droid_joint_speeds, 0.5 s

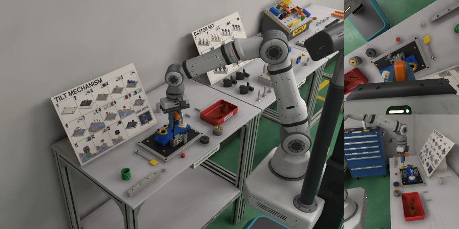R joints -29 15 104 0 61 56, 483 233 136, 1 0 -100, 46 89 1, 17. Torso joints 404. Camera -320 1263 1081, 51 -64 -57, -78 -62 0

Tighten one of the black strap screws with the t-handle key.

[0.00, 0.02, -0.03, 0.00, 0.02, 2.23, 1.00, 0.000]
